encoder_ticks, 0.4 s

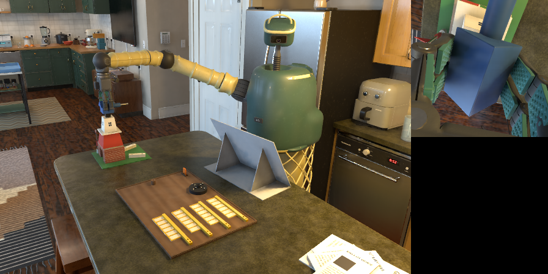R joints 123 45 58 63 114 94 29, 885 -491 304, 0 1 -100, 28 96 1, 63. Torso joints 653. Base. Camera 1785 1093 797, -67 -65 -36, -69 72 0
3445,2554,2710,2763,3343,3116,2380,63,653,0,0,2048

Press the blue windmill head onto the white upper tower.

3446,2557,2710,2765,3342,3116,2379,53,653,0,0,2048
